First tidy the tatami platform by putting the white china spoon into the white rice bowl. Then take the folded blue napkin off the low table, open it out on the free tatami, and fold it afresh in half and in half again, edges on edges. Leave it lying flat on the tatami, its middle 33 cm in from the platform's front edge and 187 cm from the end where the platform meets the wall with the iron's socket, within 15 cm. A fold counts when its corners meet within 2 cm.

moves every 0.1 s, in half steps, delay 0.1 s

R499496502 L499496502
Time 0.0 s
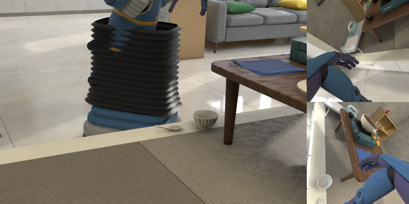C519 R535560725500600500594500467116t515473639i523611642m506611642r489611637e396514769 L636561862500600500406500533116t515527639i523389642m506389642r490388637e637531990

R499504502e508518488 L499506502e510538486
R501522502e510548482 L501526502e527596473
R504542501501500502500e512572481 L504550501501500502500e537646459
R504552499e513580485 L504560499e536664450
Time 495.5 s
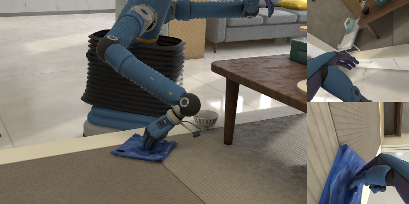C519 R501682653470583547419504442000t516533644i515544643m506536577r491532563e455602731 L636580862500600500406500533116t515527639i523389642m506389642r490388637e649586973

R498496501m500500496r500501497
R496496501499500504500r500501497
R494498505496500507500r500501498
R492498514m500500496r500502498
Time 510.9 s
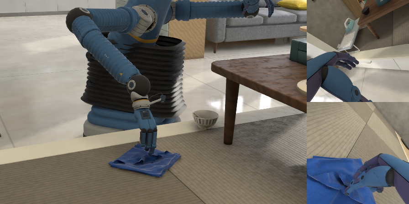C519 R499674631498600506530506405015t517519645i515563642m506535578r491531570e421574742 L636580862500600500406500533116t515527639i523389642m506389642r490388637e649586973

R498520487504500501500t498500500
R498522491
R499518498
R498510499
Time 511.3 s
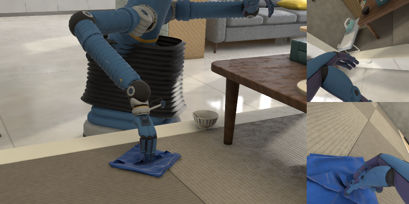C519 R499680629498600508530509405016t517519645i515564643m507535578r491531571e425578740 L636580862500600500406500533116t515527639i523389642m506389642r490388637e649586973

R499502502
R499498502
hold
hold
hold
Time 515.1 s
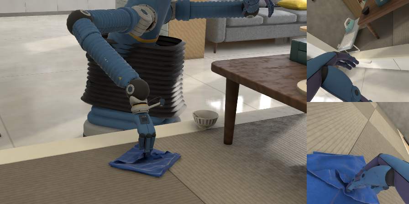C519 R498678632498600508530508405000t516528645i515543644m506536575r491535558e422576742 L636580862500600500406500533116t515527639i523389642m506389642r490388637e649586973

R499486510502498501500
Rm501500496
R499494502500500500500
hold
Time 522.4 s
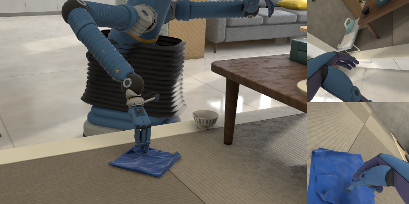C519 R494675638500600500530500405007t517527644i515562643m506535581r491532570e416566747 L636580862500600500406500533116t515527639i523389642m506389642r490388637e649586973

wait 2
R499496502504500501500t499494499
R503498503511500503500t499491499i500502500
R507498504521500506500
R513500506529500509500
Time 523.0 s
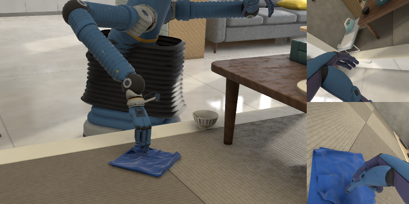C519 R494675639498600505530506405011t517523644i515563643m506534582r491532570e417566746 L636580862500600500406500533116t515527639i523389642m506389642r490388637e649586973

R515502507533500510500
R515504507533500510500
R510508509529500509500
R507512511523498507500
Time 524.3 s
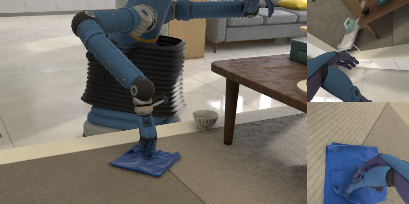C519 R497680643489593536528538412014t516520645i515564643m506534581r491532570e428578739 L636580862500600500406500533116t515527639i523389642m506389642r490388637e649586973

R496494513
R492496520
R491494524
R490492526
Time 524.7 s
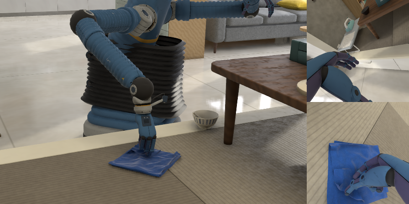C519 R496680646489593536528537412014t516520645i515564643m506534581r491532570e426576740 L636580862500600500406500533116t515527639i523389642m506389642r490388637e649586973

R490492526498500499500
R490490526496500499500
R491486522496500499500
R495488515496500499500
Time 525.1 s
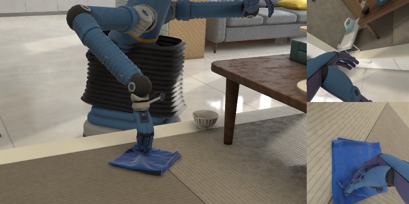C519 R494679651489593534528536411014t516520645i515564643m506534581r491532570e422571743 L636580862500600500406500533116t515527639i523389642m506389642r490388637e649586973

R498492508
R498496506
hold
hold
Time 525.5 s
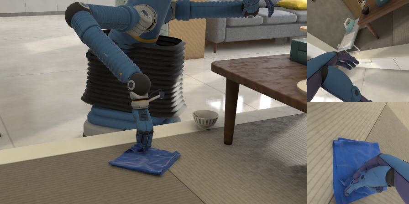C519 R494678653489594533529534411014t516520645i515564643m506534581r491532570e420569744 L636580862500600500406500533116t515527639i523389642m506389642r490388637e649586973

hold
R501494498
R502494492498500499500
R505492485496500499500
R504492480494500498500
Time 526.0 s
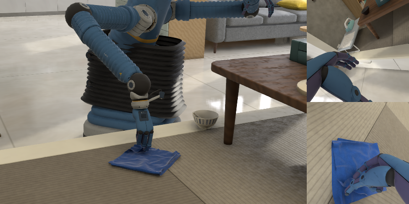C519 R494678651490594532529534410014t516520645i515564643m506534581r491532570e420569744 L636580862500600500406500533116t515527639i523389642m506389642r490388637e649586973

R503488478492500498500
R499486477489500495500
R492480477485500493500e496506501
R487478479481500494500
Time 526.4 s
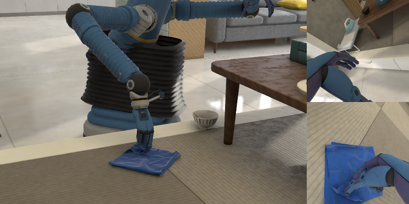C519 R495676646492596526529527408014t516520645i515564643m506534581r491532570e421570743 L636580862500600500406500533116t515527639i523389642m506389642r490388637e649586973

R489482486485500495500
R492488493490500497500
R497494497494500498500
R498494499t499499499m500501500
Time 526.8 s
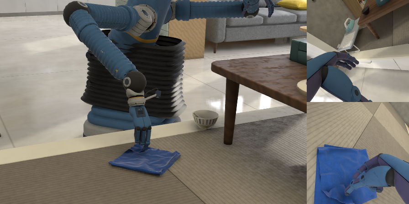C519 R493674642495598517530518406014t516520645i515564643m506534581r491532570e418568745 L636580862500600500406500533116t515527639i523389642m506389642r490388637e649586973

hold
Rt499498499
hold
R499496502500498500500
R501496504502494501500
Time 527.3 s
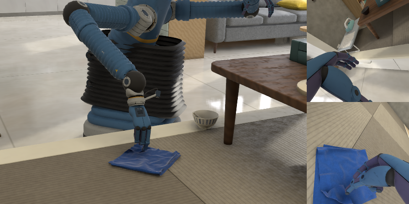C519 R493674642495598516530517406013t516521644i515564643m506534581r491532570e418568745 L636580862500600500406500533116t515527639i523389642m506389642r490388637e649586973

R504496507501484502500
R505494510503474503500
R507494511505468506500m500500501
R507494511505466506500
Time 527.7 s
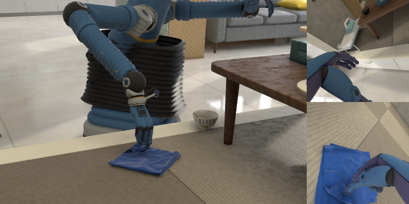C519 R493674644490598517543520412013t516521644i515564643m506534581r491532570e418569745 L636580862500600500406500533116t515527639i523389642m506389642r490388637e649586973

R509496513505466506500
R507496512505466504500
R509496513505466504500
R507496512505466506500
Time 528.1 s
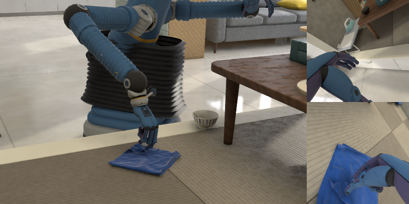C519 R495674646482597517562525426013t516521644i515564643m506534581r491532570e418571744 L636580862500600500406500533116t515527639i523389642m506389642r490388637e649586973

R509496513505466506500
R509494513505466504500
R506494514505466504500
R504496514505466506500
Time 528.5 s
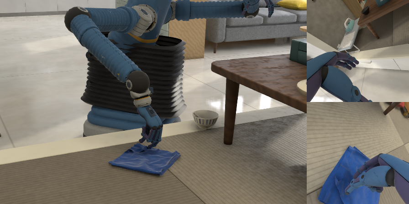C519 R496674648475596515578529444013t516521644i515564643m506534581r491532570e420574743 L636580862500600500406500533116t515527639i523389642m506389642r490388637e649586973

R507496512505466506500
R509496513505466506500
R508496515505466506500
R506496514505466506500
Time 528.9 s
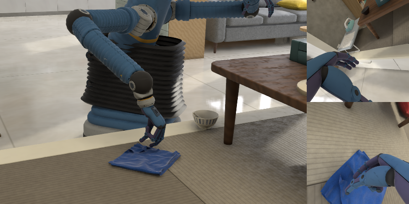C519 R497674651467594511588534467013t516521644i515564643m506534581r491532570e421576742 L636580862500600500406500533116t515527639i523389642m506389642r490388637e649586973

R505494512503470503500
R503494509503480503500
R503494505501490502500
R501496502
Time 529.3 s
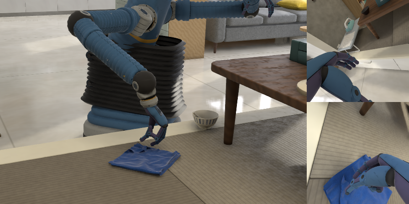C519 R498674652463593506591537484013t516521644i515564643m506534581r491532570e423577741 L636580862500600500406500533116t515527639i523389642m506389642r490388637e649586973

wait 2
R499496502t499495498i499502499
R497496503t499492498i499505499m500501501
R496498505t499488498i500508500
R494500507t499484497i500510500
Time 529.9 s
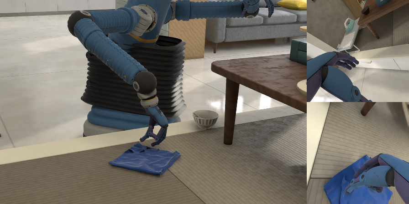C519 R498674653463593506591538485016t517521644i515568642m506534582r491532570e423578741 L636580862500600500406500533116t515527639i523389642m506389642r490388637e649586973

R494500507t499484497i500510500
R494500507
R494500507t499491498m500500499
R494502507
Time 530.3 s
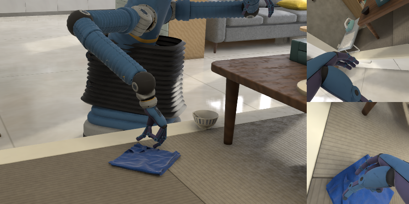C519 R497675654463593506591538485032t517509644i515579642m506535582r491532570e422577742 L636580862500600500406500533116t515527639i523389642m506389642r490388637e649586973

R494500507
R494500507t499496499
R494498505
R497498503m501500499e503516497
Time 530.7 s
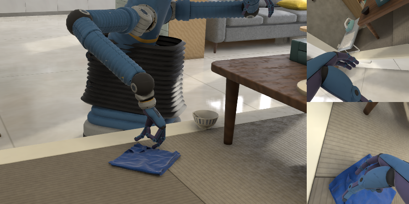C519 R496677655463593506591538485036t516506644i515579642m506535582r491532570e422576742 L636580862500600500406500533116t515527639i523389642m506389642r490388637e649586973

Re506514495
R499494502
hold
hold
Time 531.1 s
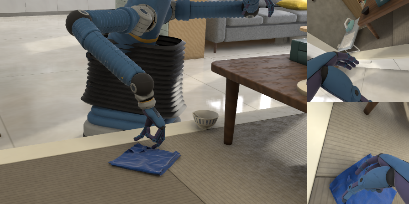C519 R496677655463593506591538485036t516506644i515579642m507535581r491532570e421577742 L636580862500600500406500533116t515527639i523389642m506389642r490388637e649586973

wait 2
R498498501
R497502503
R493506504
R487506502
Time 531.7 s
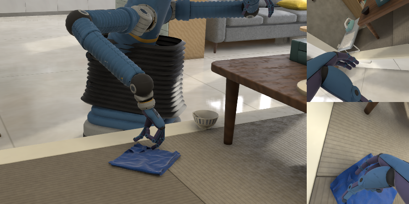C519 R495678655463593506591538485036t516506644i515579642m507535581r491532570e421577742 L636580862500600500406500533116t515527639i523389642m506389642r490388637e649586973

R483502501
R481498501
R480496498
R480496496
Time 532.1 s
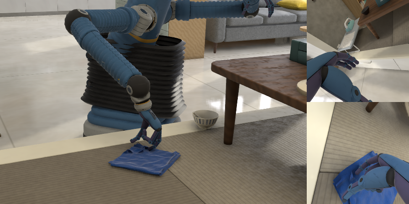C519 R492679655463593506591538485036t516506644i515579642m507535581r491532570e420576743 L636580862500600500406500533116t515527639i523389642m506389642r490388637e649586973

R480494496
R480492496
R484492497
R492494500
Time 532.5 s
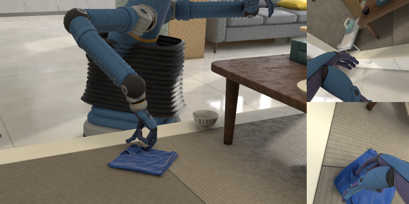C519 R488679654463593506591538485036t516506644i515579642m507535581r491532570e419575744 L636580862500600500406500533116t515527639i523389642m506389642r490388637e649586973

hold
hold
R496494499
R494492498
R492488500
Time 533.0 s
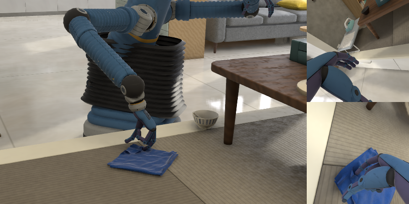C519 R487678654463593506591538485036t516506644i515579642m507535581r491532570e418575744 L636580862500600500406500533116t515527639i523389642m506389642r490388637e649586973

R489486501
R487484500
R487486500
R492488500
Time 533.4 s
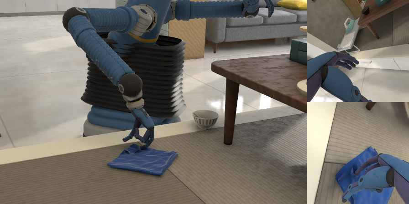C519 R485677653463593506591538485036t516506644i515579642m507535581r491532570e417574744 L636580862500600500406500533116t515527639i523389642m506389642r490388637e649586973

R496490501
hold
hold
hold
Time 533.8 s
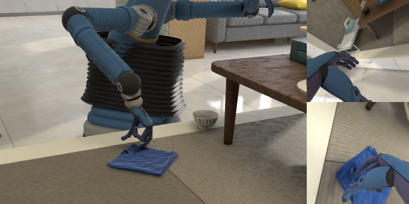C519 R484675653463593506591538485036t516506644i515579642m507535581r491532570e417574745 L636580862500600500406500533116t515527639i523389642m506389642r490388637e649586973

R497496503
R494494505500504500500
R491492508500508500500
R489490509500512500500
R486492512500514500500
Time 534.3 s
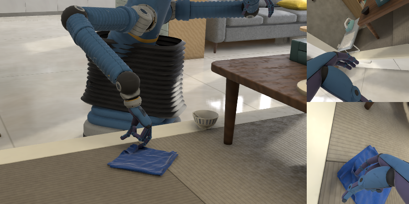C519 R483675654463593508591538481036t516506644i515579642m507535581r491532570e416573746 L636580862500600500406500533116t515527639i523389642m506389642r490388637e649586973

R486494512500514500500
R488498513500512500500
R490498512500512500500
R491498510
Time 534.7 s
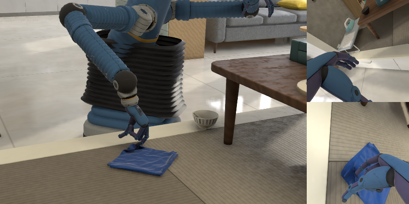C519 R480675657464593511588538473036t516506644i515579642m507535581r491532570e413570747 L636580862500600500406500533116t515527639i523389642m506389642r490388637e649586973

R494496507499506498500
R496496505
R497496503500500500500
R499496502
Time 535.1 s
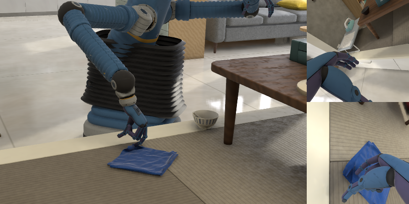C519 R479675658465593512588537469036t516506644i515579642m507535581r491532570e412569748 L636580862500600500406500533116t515527639i523389642m506389642r490388637e649586973

hold
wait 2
R499490502
R499482504500502500500
R497468503497508497500
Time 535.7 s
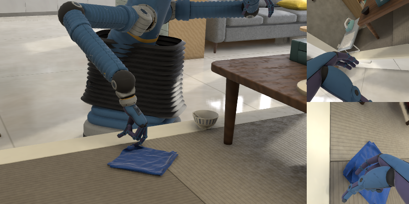C519 R479675658465593512588537470036t516506644i515579642m507535581r491532570e412569748 L636580862500600500406500533116t515527639i523389642m506389642r490388637e649586973

R498460499495516494500
R498466491494524492500
R502482486493530489500
R505494485491532489500
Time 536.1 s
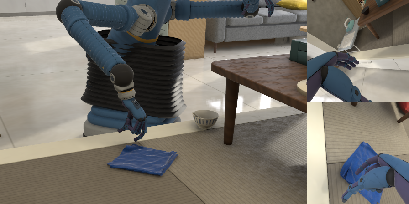C519 R479669657469594513585534459036t516506644i515579642m507535581r491532570e409566751 L636580862500600500406500533116t515527639i523389642m506389642r490388637e649586973

R505496485491532489500
R503494482489532488500e500500500
R503492482489532488500
R505494485491530489500
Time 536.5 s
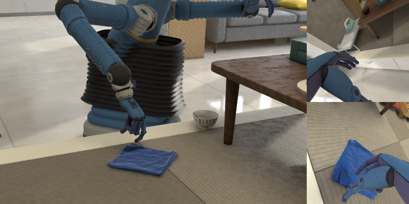C519 R481669653480597513575524439036t516506644i515579642m507535581r491532570e408563752 L636580862500600500406500533116t515527639i523389642m506389642r490388637e649586973

R505494485491530489500
R505494485491532489500
R504494487491530489500
R503494490492522491500
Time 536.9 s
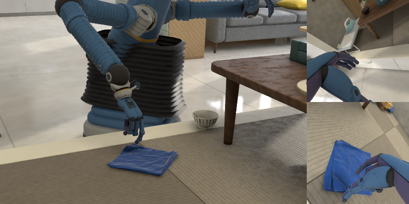C519 R482669649491599511560514422036t516506644i515579642m507535581r491532570e408560753 L636580862500600500406500533116t515527639i523389642m506389642r490388637e649586973

R500496494495514496500
hold
R500496500498502499500
hold
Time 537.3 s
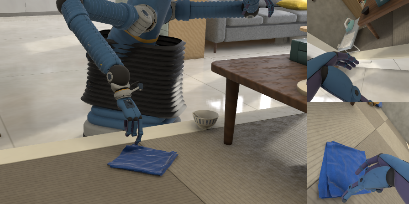C519 R483669647495600508551509415036t516506644i515579642m507535581r491532570e410557753 L636580862500600500406500533116t515527639i523389642m506389642r490388637e649586973

hold
R494496500496502499500
R487502496491504495500
R478510491484506491500
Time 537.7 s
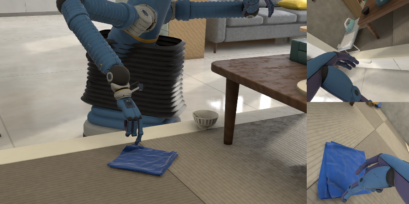C519 R483669647496600506551508414036t516506644i515579642m507535581r491532570e410556753 L636580862500600500406500533116t515527639i523389642m506389642r490388637e649586973

R471516487478508489500
R472512487478506489500
R475508492482504490500e514488496
R479506494486504492500e492516500
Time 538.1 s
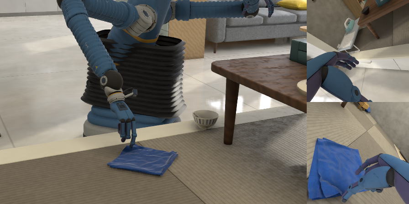C519 R478672644503600493547493412036t516506644i515579642m507535581r491532570e410552754 L636580862500600500406500533116t515527639i523389642m506389642r490388637e649586973

R483508495488504492500e469544505
R487506494488504492500e457560510
R491504495489504495500e462558509
R494498498e480538502
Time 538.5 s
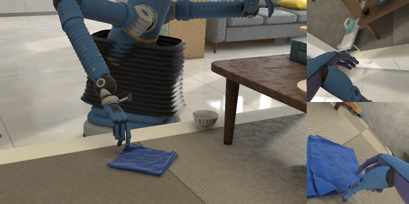C519 R475675642508598484543482412036t516506644i515579642m507535581r491532570e404557757 L636580862500600500406500533116t515527639i523389642m506389642r490388637e649586973

Re497518495
R498496501
hold
hold
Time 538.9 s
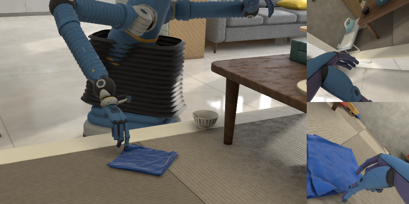C519 R474675641509598481542479412036t516506644i515579642m507535581r491532570e401562758 L637580862500600500406500533116t515527639i523389642m506389642r490388637e649586973

R502498501
R504500501
R510504501
R515508500
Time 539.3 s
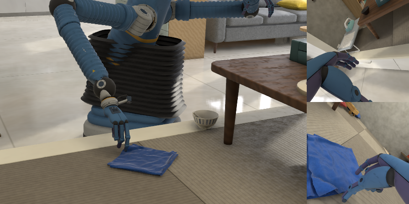C519 R475676641509598481542479412036t516506644i515579642m507535581r491532570e401562758 L636580862500600500406500533116t515527639i523389642m506389642r490388637e649586973

R518508503
R519504506
R518498510
R516494509
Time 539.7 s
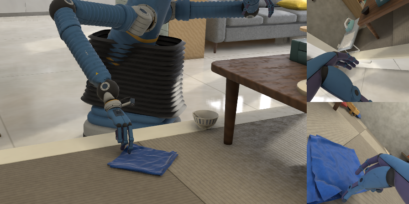C519 R478678641509598481542479412036t516506644i515579642m507535581r491532570e401566757 L636580862500600500406500533116t515527639i523389642m506389642r490388637e649586973

R514492510
R513492512
R511490512
R512490510
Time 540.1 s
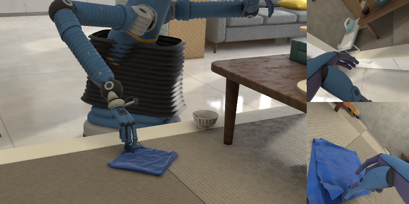C519 R481678643509598481542479412036t516506644i515579642m507535581r491532570e400567757 L636580862500600500406500533116t515527639i523389642m506389642r490388637e649586973

R510490509
hold
R503494505
R501496502
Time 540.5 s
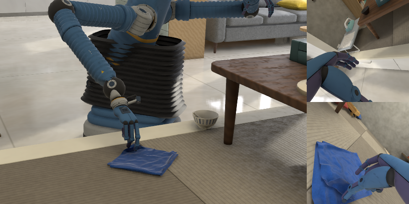C519 R483677645509598481542479412036t516506644i515579642m507535581r491532570e399568757 L636580862500600500406500533116t515527639i523389642m506389642r490388637e649586973

hold
hold
hold
R500492500504502501500t498501500i500499500
R502488499508504502500t498505500i500495500
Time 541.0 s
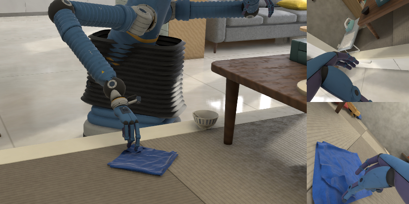C519 R484677645509598481542479412036t516506644i515579642m507535581r491532570e399568757 L636580862500600500406500533116t515527639i523389642m506389642r490388637e649586973

R506480493515508505500i500492500e543472475
R509476490523510507500t499505500i500495500e550474471
R511474491527512508500t499504500i500495500
R513476491526512510500i501498500m500499499
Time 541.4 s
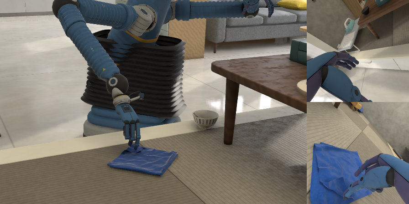C519 R484674644505600492538490408028t516511644i515572642m507536581r491532570e406561754 L636580862500600500406500533116t515527639i523389642m506389642r490388637e649586973

R511480491526512510500t499504501i501496500m500499496r500500497
R511488491529512509500t499501500i500499500m500498500r500500501
R511494491529512509500t499504500i500497499m500498499r500500499
R511500491526512510500t499500499i499500500m500499500r500500502
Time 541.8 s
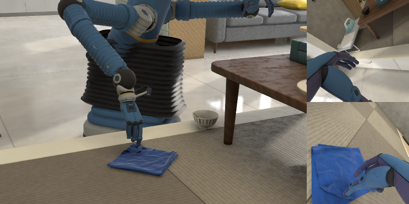C519 R486671643499599512530512405023t516514645i515569642m506536580r491531569e412564749 L636580862500600500406500533116t515527639i523389642m506389642r490388637e649586973

R509502490526512510500m500499500
R509500490524512509500i500501501r500500501
R508498494519508506500
R505498497511504503500
